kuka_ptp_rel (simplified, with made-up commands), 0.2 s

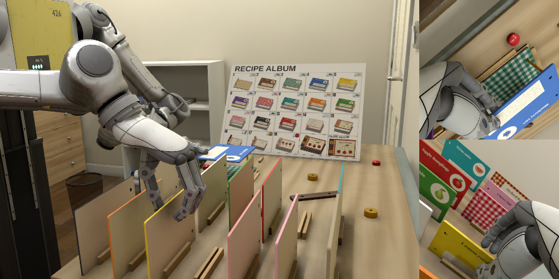R joints 41 70 -54 114 43 -58 57, 652 -339 955, 0 0 -100, 100 9 0, 24, tips 15 30 134, 25 71 135, 7 71 135, -11 71 132. L joints 36 20 -79 113 -16 -99 -95, 559 9 924, 100 1 1, -1 -7 100, 0, tips 17 -42 134, 25 -57 135, 6 -55 134, -12 -53 131. Torso joints 773. Base. Camera 912 -821 1198, -36 90 -25, 93 36 -4

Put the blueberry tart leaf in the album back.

R: PTP_REL {A1 0.00, A2 -0.13, A3 -0.05, A4 -0.07, A5 -0.11, A6 -0.03, A7 0.03}
R: GRIP(24.5)
L: PTP_REL {A1 -0.07, A2 0.08, A3 -0.05, A4 -0.07, A5 -0.05, A6 0.16, A7 0.08}
L: GRIP(0.3)
